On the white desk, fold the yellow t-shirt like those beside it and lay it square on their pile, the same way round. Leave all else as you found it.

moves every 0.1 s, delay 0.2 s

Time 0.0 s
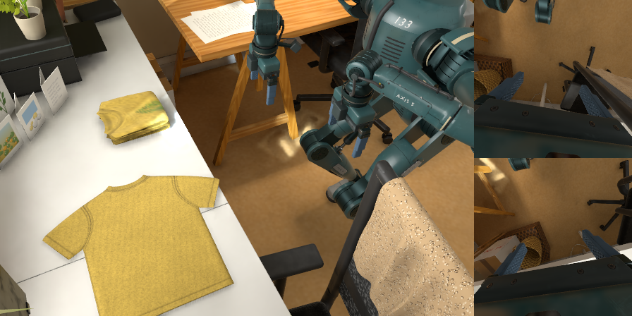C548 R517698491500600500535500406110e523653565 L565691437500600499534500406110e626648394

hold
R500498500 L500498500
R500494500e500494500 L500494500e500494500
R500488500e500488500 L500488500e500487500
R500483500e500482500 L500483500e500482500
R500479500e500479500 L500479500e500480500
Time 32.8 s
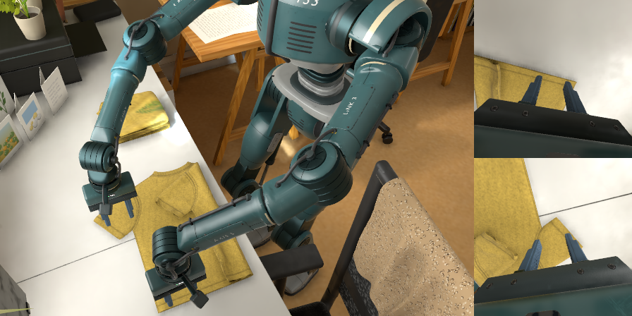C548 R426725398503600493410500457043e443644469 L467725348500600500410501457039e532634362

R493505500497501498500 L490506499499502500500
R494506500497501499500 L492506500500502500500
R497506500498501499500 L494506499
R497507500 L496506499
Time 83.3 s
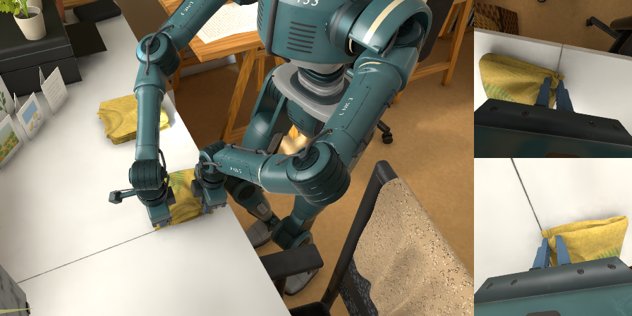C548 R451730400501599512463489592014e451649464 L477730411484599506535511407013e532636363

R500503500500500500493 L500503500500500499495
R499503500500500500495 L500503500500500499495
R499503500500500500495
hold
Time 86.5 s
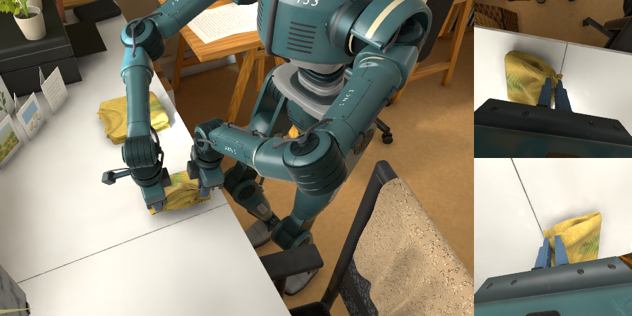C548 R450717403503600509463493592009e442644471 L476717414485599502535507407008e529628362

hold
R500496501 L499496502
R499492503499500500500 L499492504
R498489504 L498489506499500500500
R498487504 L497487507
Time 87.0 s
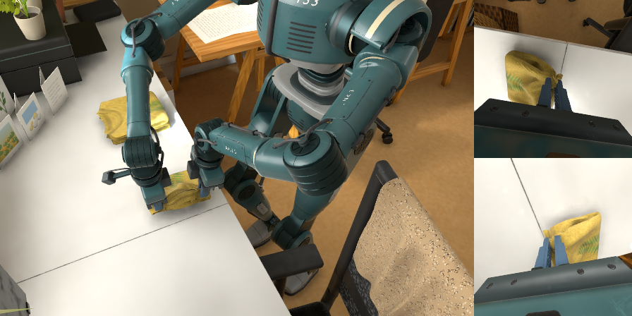C548 R450717403503600509463492592009e442643471 L476716414485599502535508407008e529628362

R498485505499500499500 L497485507499500499500
R498483506 L497484508499500499500
R497483507499500499500 L497483509499500499500
R497482508499500500500 L497482509498500499500
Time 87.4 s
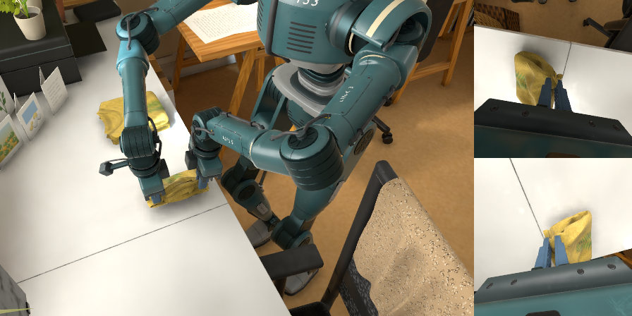C548 R449711405503600508462494592009e438641474 L475711417486599501535506407008e527625363

R497482510499500500500 L497483508e491488506
R496482510498500499500 L496482508499501500500
R496482510 L497482508499501500500
R496483512499502499500 L497482508498501499500
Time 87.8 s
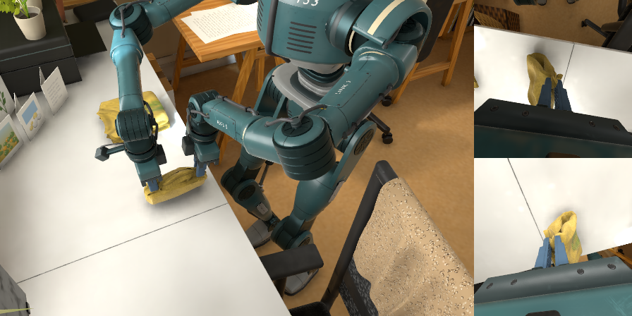C548 R448703409503600506463496593009e434637479 L474703420487599499536504407008e524621365

R495484513499506500500 L497483508499505499500
R495484513499509500500 L496484507499509500500
R495484513500510499500 L497485506500510500500
R495486514500510499500 L497486506500510500500
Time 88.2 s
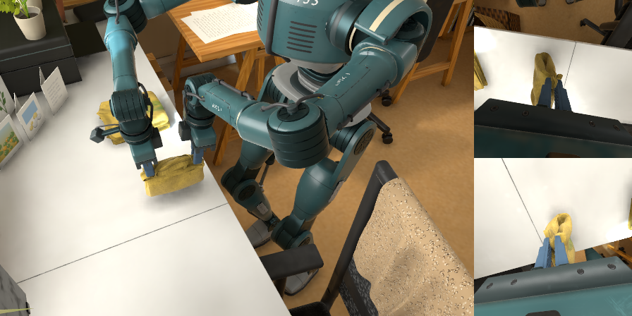C548 R446696414504600503466498594009e430634486 L472695424487599498532502405008e521616367

R495488514500509500500 L497487505499510500500
R495488514500509500500 L498488505499509500500
R496489513500508500500 L498490504500508500500
R497491512500507500500 L498491503500507500500
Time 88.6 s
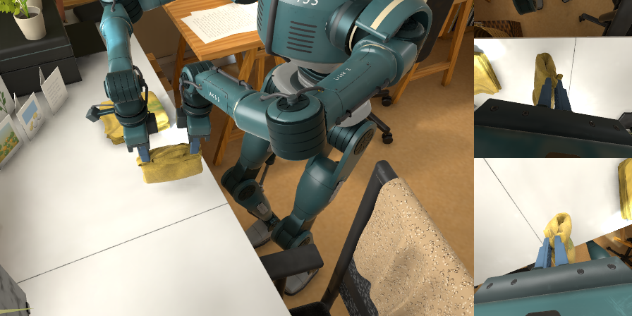C548 R444690420505600502480499598009e427632493 L471689427487599499518501402008e520613368

R497493510500506500500 L498493503500506500500
R497495508499505500500 L498495502500505500500
R498497504 L499497501
hold
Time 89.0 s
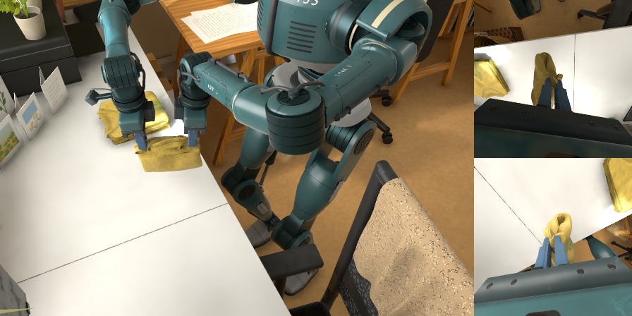C548 R443685425505600501490499600009e425630498 L471685428487599500507501400008e520611369

L501500500500501500500
L500500500e500496500
R500500500500501500500 L500500500
hold
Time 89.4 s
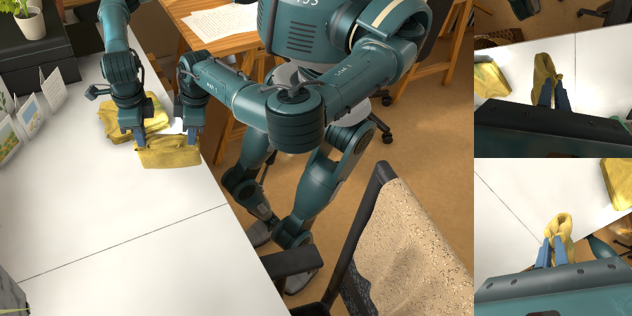C548 R442685426505600500492500600008e425630500 L470684428487599500505501400008e520611369

hold
hold
hold
hold
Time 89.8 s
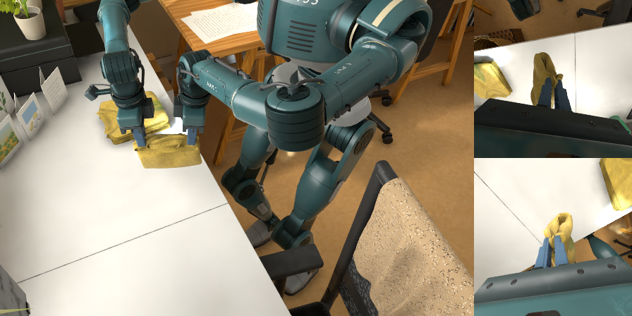C548 R442685426505600500493500600008e425630500 L470684428487599500505501400008e520610369

hold
B500499496
B500498485
B500496470
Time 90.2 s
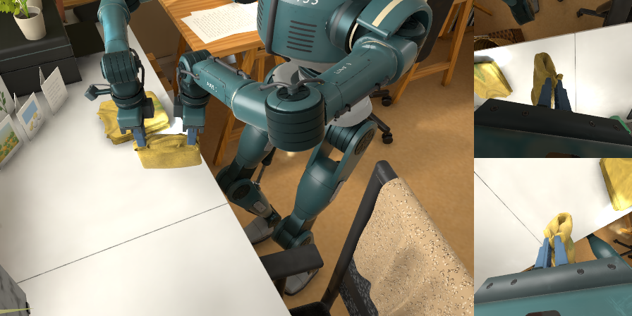C548 R442685426505600500493500600008e425630500 L470684428487599500505501400008e520610369

B500495456
B500493444
B499492436
B499491430
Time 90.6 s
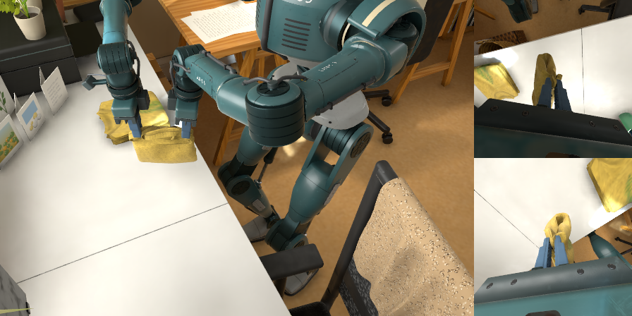C548 R438685436505600500501500600008e426630511 L466684436487599501496501400008e510610373

B499491429
B500491429
B500492434
B500492441
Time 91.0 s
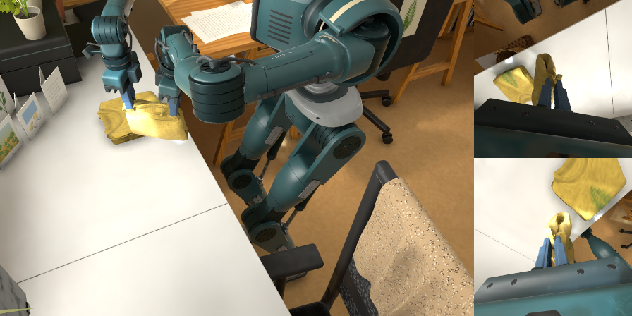C548 R429685462505600499522500598008e434630538 L457684457488599504476501403007e487610385

B499494452
B499496466
B500498480
hold
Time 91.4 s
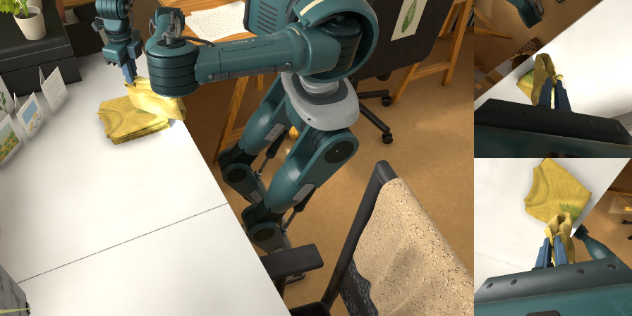C548 R427685486505600498539500592008e445630560 L452684476489599506459501409007e470610400

hold
hold
hold
hold
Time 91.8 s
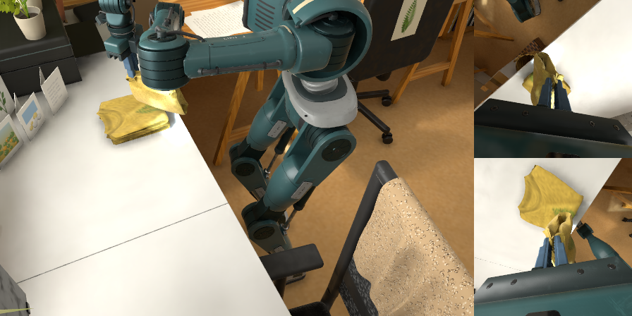C548 R427685491505600498542500591008e447630564 L452684479489599506456501410007e467610403

hold
hold
hold
hold
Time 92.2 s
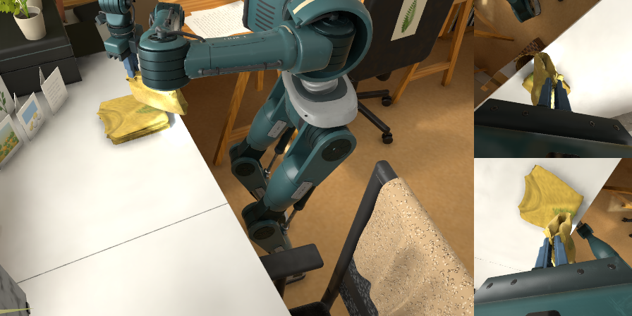C548 R427685491505600498542500591008e447630564 L452684479489599507456501410007e467610403

hold
hold
hold
hold
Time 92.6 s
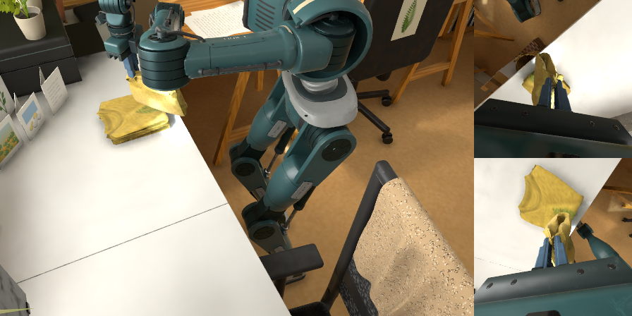C548 R427685491505600498542500591008e447630564 L452684479489599507456501410007e467610403

hold
hold
hold
hold
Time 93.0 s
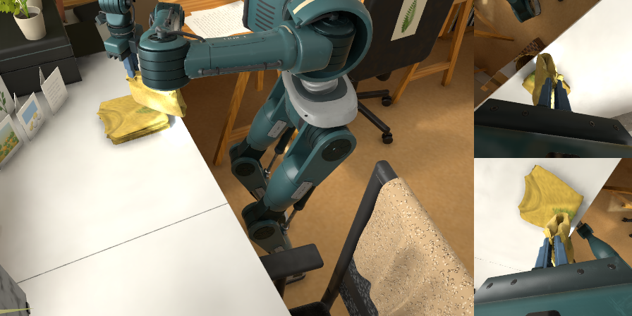C548 R427685491505600498542500591008e447630564 L452684479489599507456501410007e467610403

hold
hold
hold
hold
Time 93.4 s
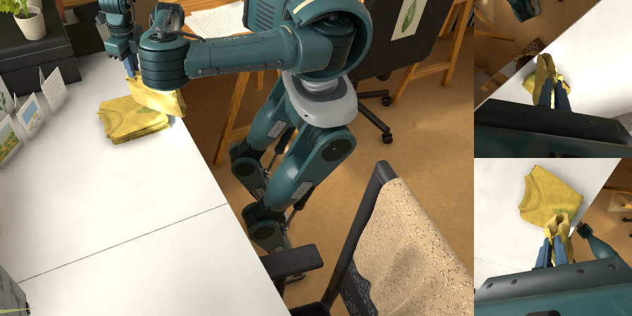C548 R427685491505600498542500591008e447630564 L452684479489599507456501410007e467610403

R501500505500502500500 L498500503500502500500
R501500510500504500500 L497500505500505500500
R501500513500506500500 L497500507500506500500
R502500514500507500500 L496500507500506500500
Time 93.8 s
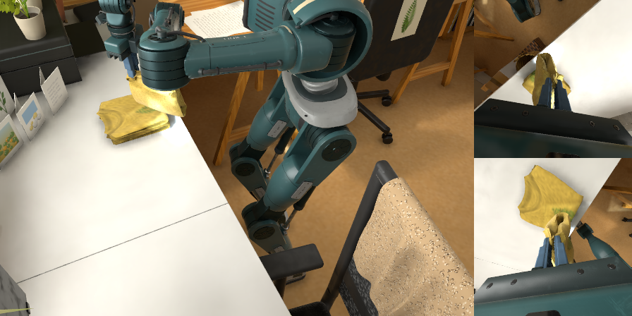C548 R427685491505600498543500590008e447630565 L452684480489599507455501411007e466610404

R502500515500507500500 L495500507500507500500
R501500516500508500500 L494500508500508500500
R501501517500509499500 L494500508500509500500
R501501516500509499500 L494500508500509500500
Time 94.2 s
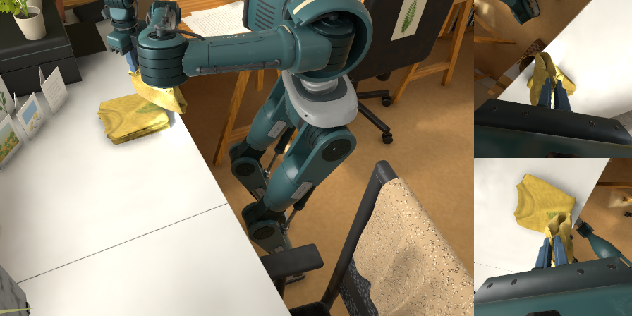C548 R428685497504600497551500586008e450630570 L450685483490599507447501415007e466610406

R500500515500509500500 L494500508501509501500
R500500515500509500500 L494500508501509501500
R500500515500510500500 L493501507500510500500
R499501514500510500500 L493501506500510500500
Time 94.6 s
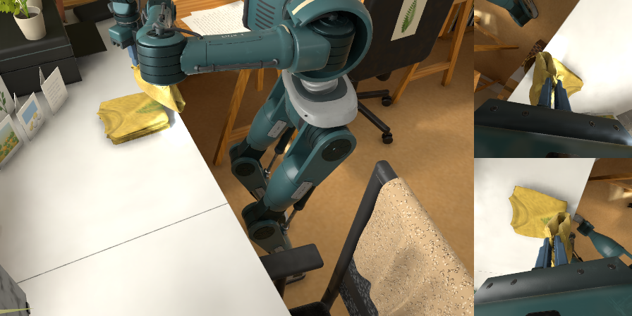C548 R428685504504600496562500579008e453630577 L448685486491599509436501423007e465611409

R499501513501510500500 L494501505500510500500
R500501511501511500500 L494501505500511500500
R499501509500511500500 L494501504500511500500
R499501509500511499500 L494501503500511501500
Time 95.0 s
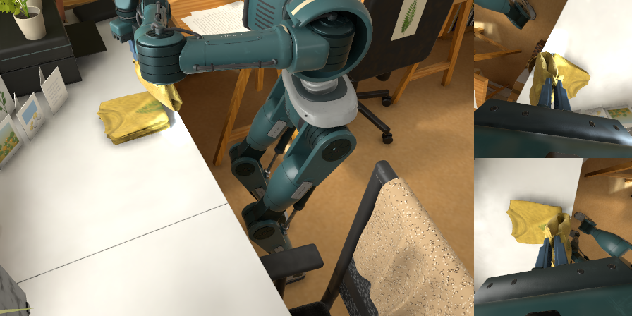C548 R428685511504600496573500569008e456629582 L445685489492599510426501433007e464613411

R499501507500511499500 L494501502500511501500
R499502505500511500500 L494501501500510500500e499500504
R499502503500509500500 L495502500500509500500e500500502
R499503501500507500500 L496504499500508500500e500502500
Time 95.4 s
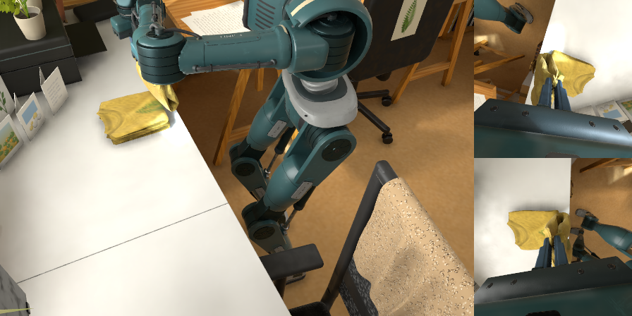C548 R427686514504600496583499556008e458630585 L442685490493599512416500446007e464614413

R498507500500505500500 L495507498500505499500e499503500
R497510499500503500500 L494510497500503499500e501505499
R496513498501502499500 L495512497
R495513497501502499500 L495514497501501500500
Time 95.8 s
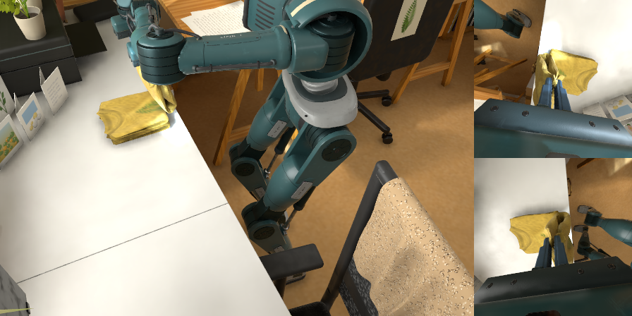C548 R427687515503600495589499546008e458630585 L440687490495599512410501456007e464615413

R495513497 L494513497501502499500
R495511498500501499500 L494511496
R494509498 L493509497
R492508496501501499500 L492508496501500499500
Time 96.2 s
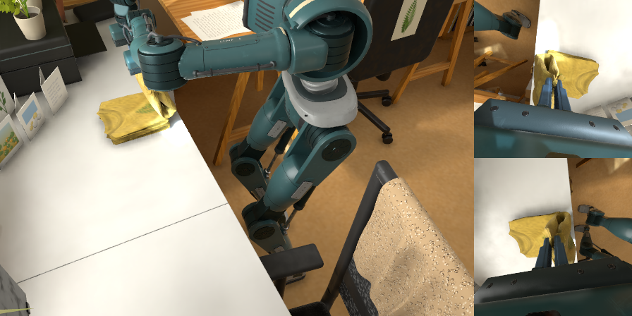C548 R425693514504600496590498544008e457633583 L437693489497599513409503458007e464619413

R491508496 L492508496
R491507496 L491507495
R492507496500500499500 L492506496500501499500
R492506496 L492506497
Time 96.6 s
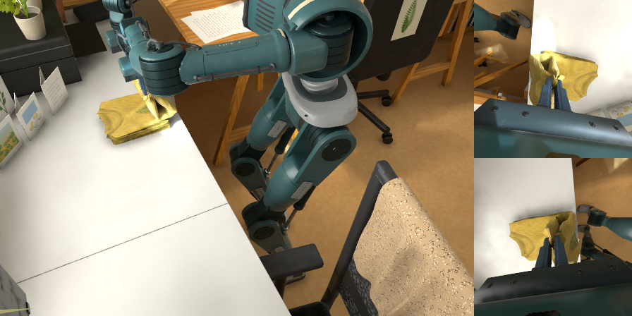C548 R422697512506600497590496544008e456634579 L434697487498599514409504458007e464622413

R492505496 L493506497
R493504497 L494504497
R496502498 L496502498
hold
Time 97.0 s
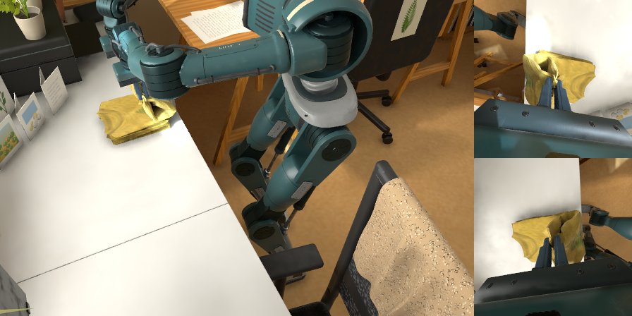C548 R418700511507600497590495544008e454636576 L431699486499599514409505459007e464624414

hold
R500500501501500499500
hold
R498501499 L498501499501500499500
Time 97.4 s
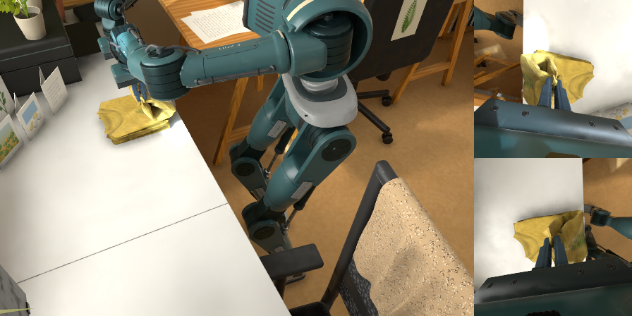C548 R417700510507600497590495544008e454636575 L430700485499599514409505459007e464624414

R497502498 L497502498
R496504498 L496504497
R495505498500501499500 L495505497500500499500
R493506497 L493506497
